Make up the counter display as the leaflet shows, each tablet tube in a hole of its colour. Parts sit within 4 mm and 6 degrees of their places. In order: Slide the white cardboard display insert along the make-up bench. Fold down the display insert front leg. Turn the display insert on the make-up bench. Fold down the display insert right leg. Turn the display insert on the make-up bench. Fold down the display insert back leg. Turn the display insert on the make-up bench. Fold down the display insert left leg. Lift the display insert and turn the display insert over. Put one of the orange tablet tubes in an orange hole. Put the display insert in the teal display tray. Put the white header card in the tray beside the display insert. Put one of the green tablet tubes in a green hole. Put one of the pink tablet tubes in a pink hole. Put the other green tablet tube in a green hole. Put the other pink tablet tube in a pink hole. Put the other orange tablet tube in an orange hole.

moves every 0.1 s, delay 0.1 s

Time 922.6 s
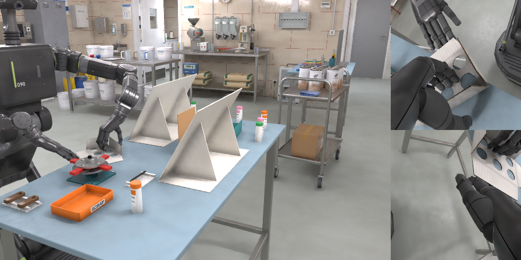C518 R354638576492600497594509534029t555604574i527643597m504654602r483642601l460624584e276584516 L410625598506600504585493552059t515491625i522417625m504417625r488416622l472413610e416562680

L500507502i499498500m500498500
hold
L501506501i499497500
Rr500503496
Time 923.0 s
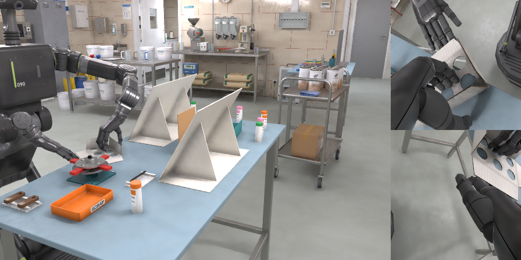C518 R354638576492600497594509534029t555604574i527643597m504654602r482642601l460624584e276584516 L410625598505600503585494552059t515491625i521417625m504417625r488416622l472413610e415563680

Lm500498501
L500506501i499497501m500497501
hold
Li499496501
hold
Li499495500
hold
R501499500
R502498499 Li499495500
R504497499 Li499494500
R504492500 Lm501498501
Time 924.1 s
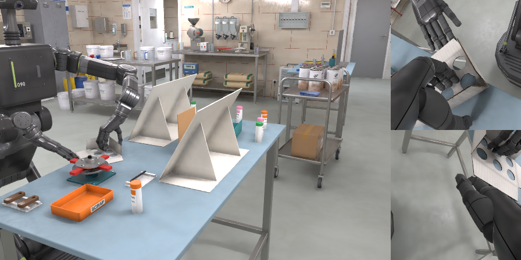C518 R355638576492600497594509534029t555604574i527643597m504654602r483642601l460624584e276584516 L410625598505600503585494552059t515491625i521417625m504416625r488416622l472413610e415563680

R503488501
R503485502
R505485503 Li499494500
R507485504i500502498
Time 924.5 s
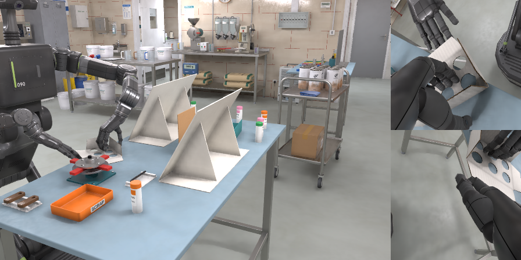C518 R356634576491600497594509534029t555604574i527641598m504653602r483642601l460624584e278584515 L410625598505600503585494552060t515491625i521416625m504416625r488416622l472413610e415563680

R508486505501500499500 Li500494500
R508486505i500503497m500501499
R508486505i500502498 Lm500498501
R507487505i500502498 Li500493500
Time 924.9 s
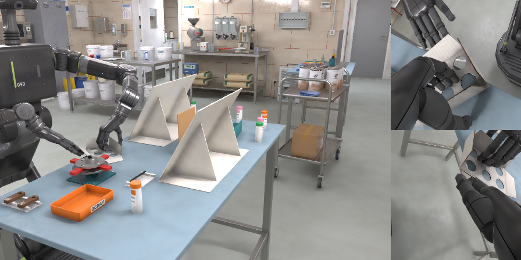C518 R358629577492600497594509534029t555604574i527642598m504653602r483642601l460624584e282583515 L410625598505600503585494552060t515491625i521416625m505416625r488416622l472413610e415563680

R508488505i500502498m501500499 Lm499498501
R511489504i500503497m501500499
R514490503m501502497
R517493502m501504495
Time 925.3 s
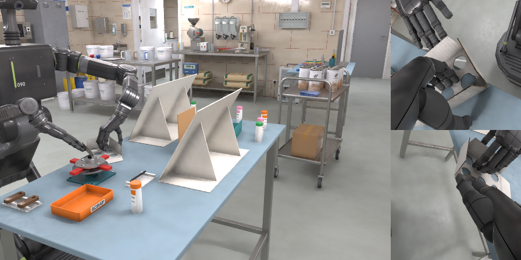C518 R361625579491600497594509534027t555604574i526642599m504649606r483642601l460624584e287583515 L410625598505600503585494552060t515491625i521416625m504415625r488416622l472413610e415563680

R518498503i500501498
R517503502 Lm499498501
R515507502m499505494
R512510500i500499501m499504496
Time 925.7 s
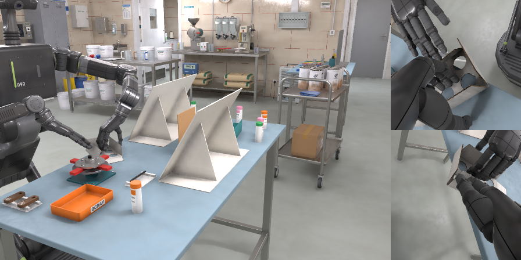C518 R368623580492600497594508534028t555604574i526644596m505651604r483642601l460624584e293584517 L410625598505600503585494552060t515491625i521416625m504415625r488416622l472413610e415563680

R509510499m499503497
R506509499m499503497
R503508500m499502497
R502507500m499502498 Li500493499
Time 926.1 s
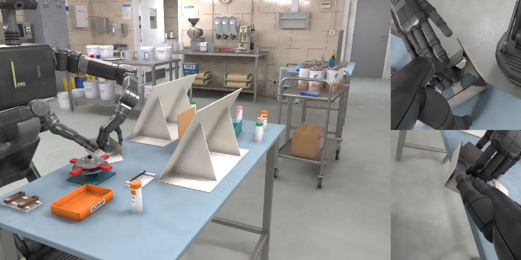C518 R372627580492600498594508534030t555604574i526643597m505655600r483642601l460624584e295585518 L410625598505600503585494552060t515491625i521416625m504415625r488416622l472413610e415563680

R501505500m499502498
R501503501 Lm499499501
Rm498500501 Li501497500
Rm498498502 Li501500500
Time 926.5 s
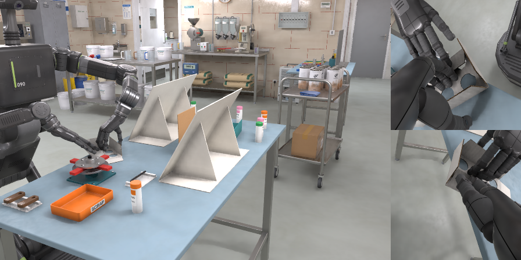C518 R372629580493600498594507534031t555604574i526643597m505657597r483642601l460624584e294586519 L410625598505600503585494552062t515491625i521411625m504416625r488416622l472413610e415563680

R501501500m499497504 Lm499497501
Rm499496505 Li501502500
Rm499497504 Li501503501
Rm499496505 Li501504501m499496502
R500500500 L501507502i501505501
R499498499m499496505 Li500506501
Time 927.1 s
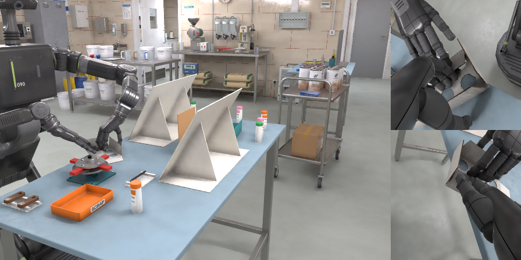C518 R372629580494600498594506534031t555604574i526643597m504656599r483642601l460624584e294586519 L410625598505600503585494552062t515491625i521411625m504417625r488416622l472413610e415563680

R498494498m499496505 L502507502i500506501
R496491497m499496505 Li500507500m499495501
R495489496m500496504 Li500508500m499494501
R493489495 Li500509500
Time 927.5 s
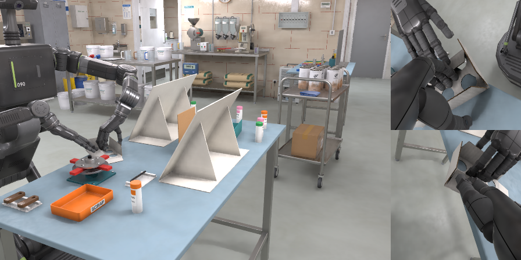C518 R371627580493600498594507534029t555604574i526643597m503653602r483642601l460624584e294585518 L410625598504600503585495552062t515491625i521411626m504417625r488416622l472413610e415563680

R491490494m501501499 Li500508500
R488492493m501502497
R487496492m501502498
R488502492 Li500506500m499494501
